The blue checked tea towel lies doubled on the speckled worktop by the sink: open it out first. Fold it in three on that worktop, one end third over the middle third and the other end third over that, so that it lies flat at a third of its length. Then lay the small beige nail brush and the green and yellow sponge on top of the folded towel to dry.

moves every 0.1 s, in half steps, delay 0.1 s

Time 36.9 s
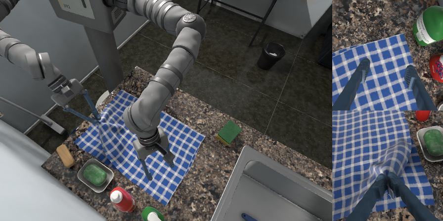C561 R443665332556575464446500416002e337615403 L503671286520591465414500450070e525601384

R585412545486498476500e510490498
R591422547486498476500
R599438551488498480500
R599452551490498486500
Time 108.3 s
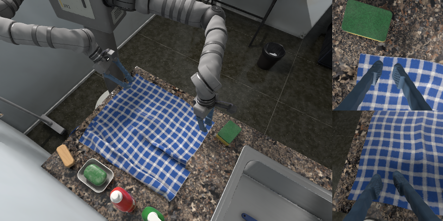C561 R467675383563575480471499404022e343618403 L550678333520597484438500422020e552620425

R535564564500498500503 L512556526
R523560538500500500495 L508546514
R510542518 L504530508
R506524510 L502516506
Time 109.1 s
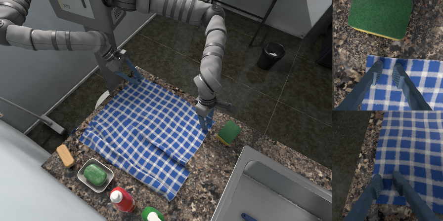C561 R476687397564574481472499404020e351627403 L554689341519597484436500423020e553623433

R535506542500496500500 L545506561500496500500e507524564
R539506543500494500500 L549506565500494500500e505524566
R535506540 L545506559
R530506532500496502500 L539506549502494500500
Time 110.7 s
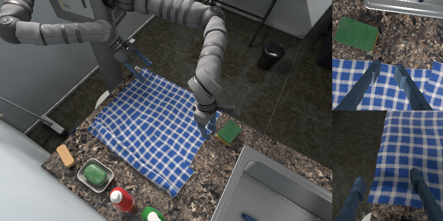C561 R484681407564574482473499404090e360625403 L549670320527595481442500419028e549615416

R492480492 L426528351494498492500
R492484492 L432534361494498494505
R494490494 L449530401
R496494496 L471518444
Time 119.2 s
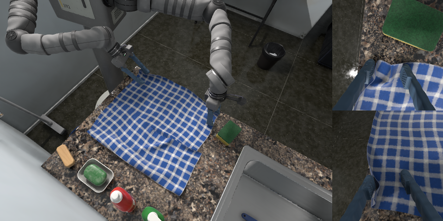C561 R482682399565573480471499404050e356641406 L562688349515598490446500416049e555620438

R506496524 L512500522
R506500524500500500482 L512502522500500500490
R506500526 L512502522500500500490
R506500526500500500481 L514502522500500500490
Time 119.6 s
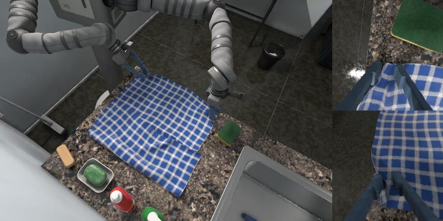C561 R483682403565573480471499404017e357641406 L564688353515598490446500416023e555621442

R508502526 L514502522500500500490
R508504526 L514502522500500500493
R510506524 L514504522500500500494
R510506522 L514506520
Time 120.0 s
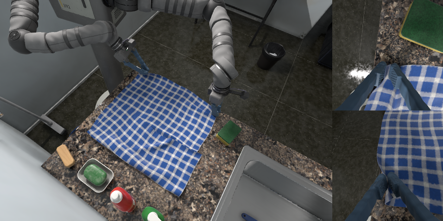C561 R484682407565573480471499404002e359641406 L566688356515598490446500416003e555622445

R510506518 L512506516500500500495
R508506514 L510504510
R506504508
hold
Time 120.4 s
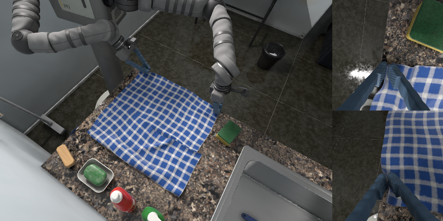C561 R486683410565573480471499404002e361642407 L568689359515598490446499416002e556622448

hold
hold
hold
hold
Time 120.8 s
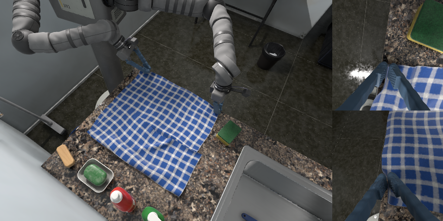C561 R486683410565573480471499404002e361642407 L568689359515598490446500416002e556622448

hold
hold
hold
hold
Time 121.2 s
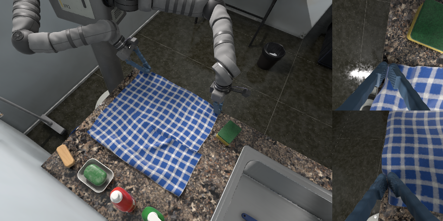C561 R486683410565573480471499404002e361642407 L568689359515598490446500416002e556622448

hold
hold
hold
hold
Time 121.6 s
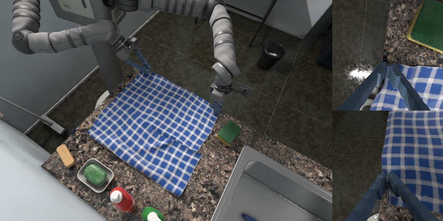C561 R486683410565573480471499404002e361642407 L568689359515598490446499416002e556622448

hold
hold
hold
hold
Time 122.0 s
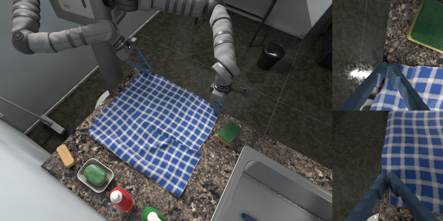C561 R486683410565573480471499404002e361642407 L568689359515598490446499416002e556622448

hold
hold
hold
hold
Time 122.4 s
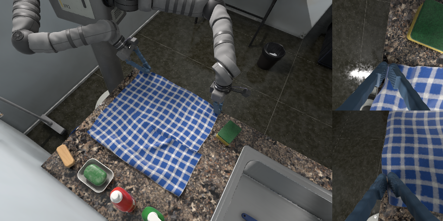C561 R486683410565573480471499404002e361642407 L568689359515598490446499416002e556622448

hold
hold
hold
hold
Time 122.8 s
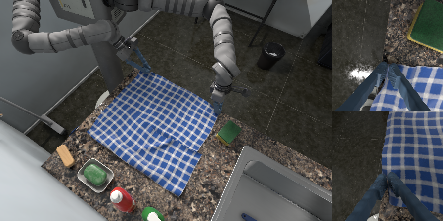C561 R486683410565573480471499404002e361642407 L568689359515598490446499416002e556622448

hold
hold
hold
hold
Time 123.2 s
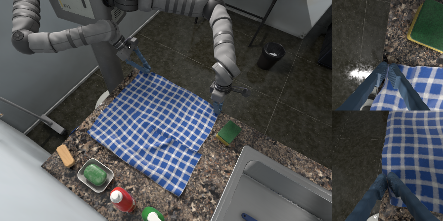C561 R486683410565573480471499404002e361642407 L568689359515598490446499416002e556622448

hold
hold
hold
hold
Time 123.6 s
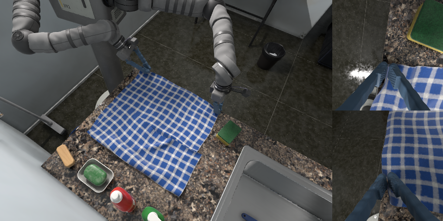C561 R486683410565573480471499404002e361642407 L568689359515598490446499416002e556622448

hold
hold
hold
hold
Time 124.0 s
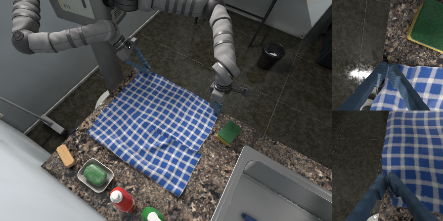C561 R486683410565573480471499404002e361642407 L568689359515598490446499416002e556622448

hold
hold
hold
hold
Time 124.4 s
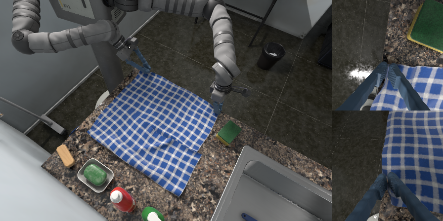C561 R486683410565573480471499404002e361642407 L568689359515598490446499416002e556622448

hold
hold
hold
hold
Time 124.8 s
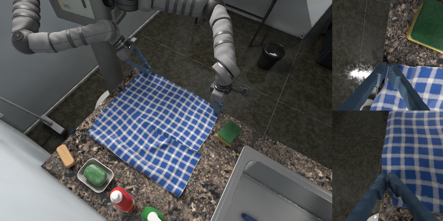C561 R486683410565573480471499404002e361642407 L568689359515598490446499416002e556622448

hold
hold
hold
hold
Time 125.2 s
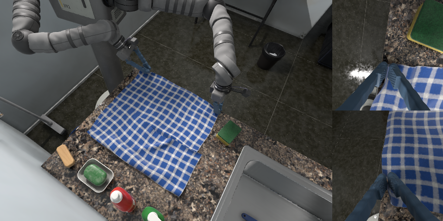C561 R486683410565573480471499404002e361642407 L568689359515598490446499416002e556622448

hold
hold
hold
hold
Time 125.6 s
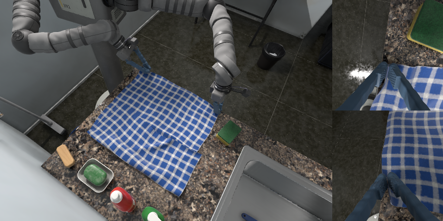C561 R486683410565573480471499404002e361642407 L568689359515598490446499416002e556622448

hold
hold
hold
hold
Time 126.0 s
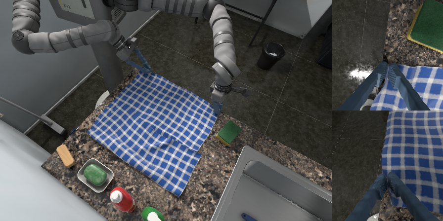C561 R486683410565573480471499404002e361642407 L568689359515598490446499416002e556622448

hold
hold
hold
hold
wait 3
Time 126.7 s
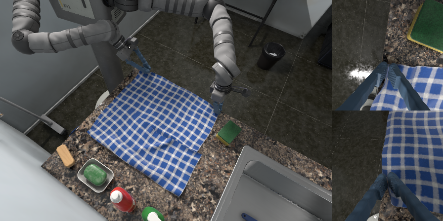C561 R486683410565573480471499404002e361642407 L568689359515598490446499416002e556622448

hold
hold
hold
hold
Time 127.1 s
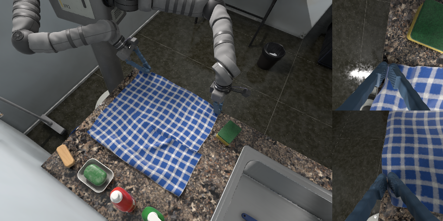C561 R486683410565573480471499404002e361642407 L568689359515598490446499416002e556622448

hold
hold
hold
hold
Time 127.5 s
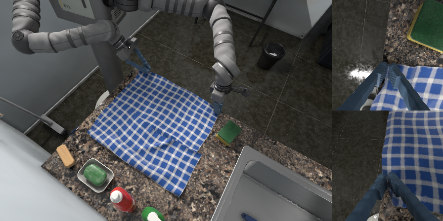C561 R486683410565573480471499404002e361642407 L568689359515598490446499416002e556622448

hold
hold
hold
hold
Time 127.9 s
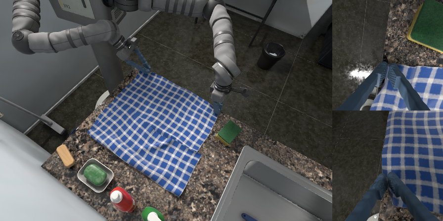C561 R486683410565573480471499404002e361642407 L568689359515598490446499416002e556622448

hold
hold
hold
hold
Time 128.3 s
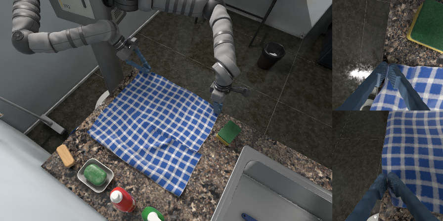C561 R486683410565573480471499404002e361642407 L568689359515598490446499416002e556622448

hold
R498474500500502500500 L498472496
R496448496500504500500 L494440490e500490488
R488418482500506500500 L486404474e500480470
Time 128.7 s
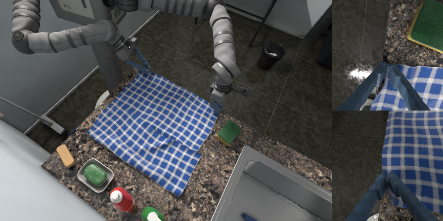C561 R486683410565573480471499404002e361642407 L568689359515598490446499416001e556622448

R477402464500510502500 L477382458e497472450
R467390444502514500500 L467372440e495464428
R459384429504516500500 L457372429e489462408
R451386415506518500500 L447382417e483466394
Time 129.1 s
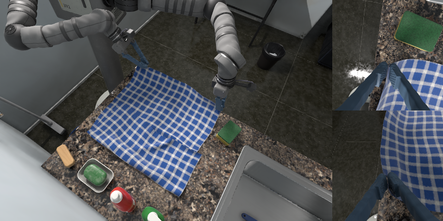C561 R484671407564573477468499405002e360633404 L566675355514598489446499416002e555618443

R443390407508518500500 L439390405
R433404395510520500500 L433406395
R428418383514518498500 L428420387
R422438377516518498500 L422440381500500496500
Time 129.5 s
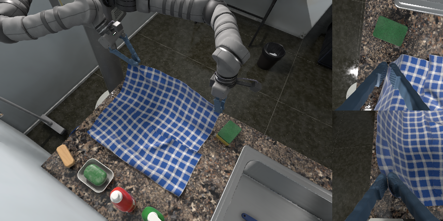C561 R475651391562574473457503410002e353623403 L557654339514598490446499416001e552613426

R418456371518516498500 L418460375500500492500
R416480371520512498500 L414482371498500486500
R416498369520508498500 L414500371498500482500e422480381
R416522371520504498500 L416518373496500478500e418476393
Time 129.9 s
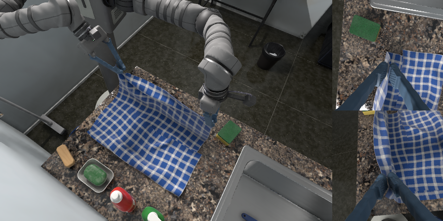C561 R462643372560576475450512414002e344619402 L545646321517598490446501416001e542611404

R418540373520502500500 L422534375494502476500e417472403
R422562379518500500500 L428554381492502474500e417480413
R428576385518500500500 L434572387492502474500e415492419
R435592397516500500500 L439590397492502474500e413508425
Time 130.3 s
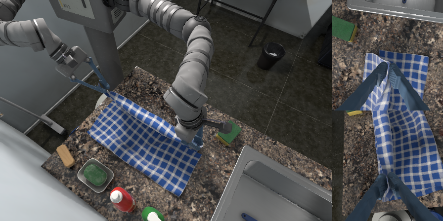C561 R449648352560578484449522417002e340621403 L532651301528595489446506416001e529607388

R441602407514500500500 L443600405492502476500e411524429
R447612417510500500500 L447608415492504478500e413532437
R453614427506500502500 L455610425492504482500e415540443
R461610439504500502500 L463608437494502484500
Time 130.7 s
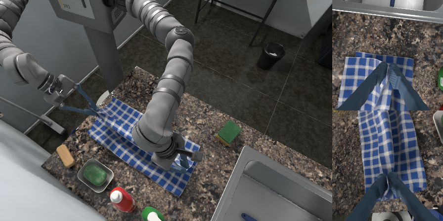C561 R440663336561579491450529419002e344626403 L522665285541590486446511416002e514609376

R469600450 L471598450494502488500
R477582464500500502500 L479580464
R486560476 L488560478
R492538488 L494536488
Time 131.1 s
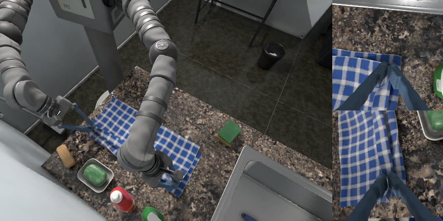C561 R434679327560579493450531419002e351631404 L517680277547586483447513416002e502616369

R496518494 L496520494
hold
hold
L500500500
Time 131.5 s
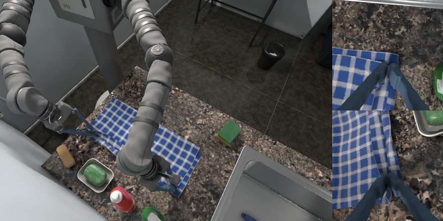C561 R433684326560580492450530419002e353632404 L516685275548586482446512417002e500619368

hold
hold
hold
hold
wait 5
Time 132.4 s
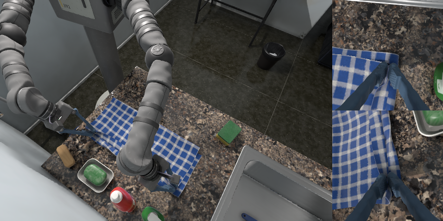C561 R433684326560580492450530419002e353632404 L516685275548586482446512417002e500619368

hold
hold
hold
hold
hold
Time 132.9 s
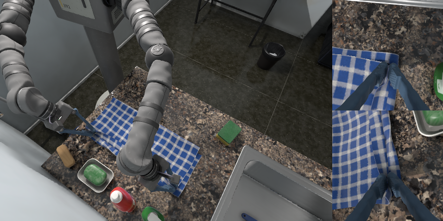C561 R433684326560580492450530419002e353632404 L516685275548586482446512417002e500619368

hold
hold
hold
hold
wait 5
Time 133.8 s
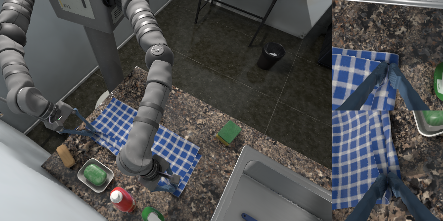C561 R433684326560580492450530419002e353632404 L516685275548586482446512417002e500619368

hold
hold
hold
hold
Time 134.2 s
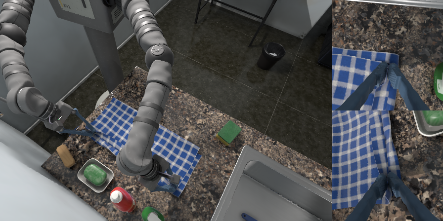C561 R433684326560580492450530419002e353632404 L516685275548586482446512417002e500619368

hold
hold
hold
hold
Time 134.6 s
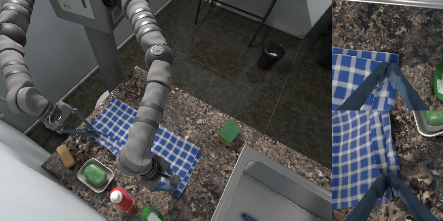C561 R433684326560580492450530419002e353632404 L516685275548586482446513417002e500619368

hold
hold
hold
hold
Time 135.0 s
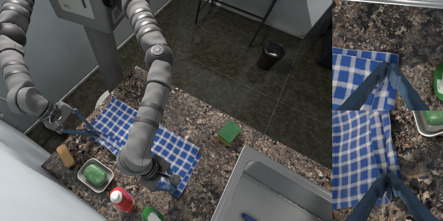C561 R433684326560580492450530419002e353632404 L516685275548586482446512417002e500619368

hold
hold
hold
hold
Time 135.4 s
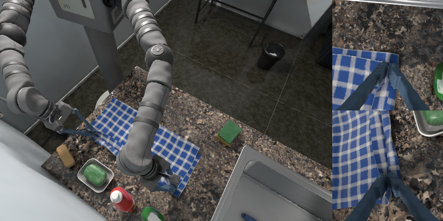C561 R433684326560580492450530419002e353632404 L516685275548586482446512417002e500619368

hold
hold
hold
hold
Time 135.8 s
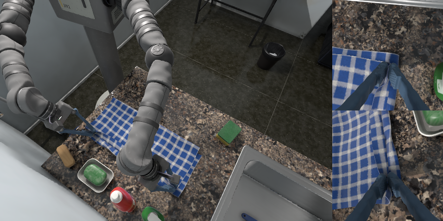C561 R433684326560580492450530419002e353632404 L516685275548586482446512417002e500619368

hold
hold
hold
hold
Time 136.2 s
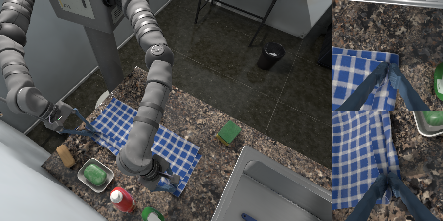C561 R433684326560580492450530419002e353632404 L516685275548586482446512417002e500619368

hold
hold
hold
hold
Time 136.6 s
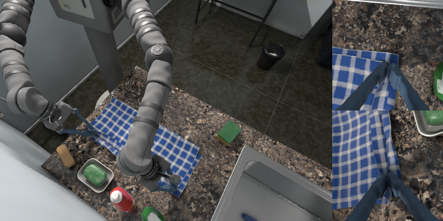C561 R433684326560580492450530419002e353632404 L516685275548586482446512417002e500619368

hold
hold
hold
hold
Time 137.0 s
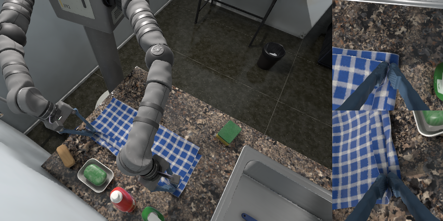C561 R433684326560580492450530419002e353632404 L516685275548586482446512417002e500619368

hold
hold
hold
hold
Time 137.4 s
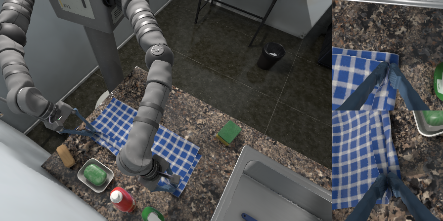C561 R433684326560580492450530419002e353632404 L516685275548586482446512417002e500619368

hold
hold
hold
hold
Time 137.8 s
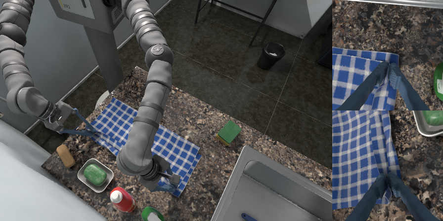C561 R433684326560580492450530419002e353632404 L516685275548586482446512417002e500619368

hold
hold
hold
hold
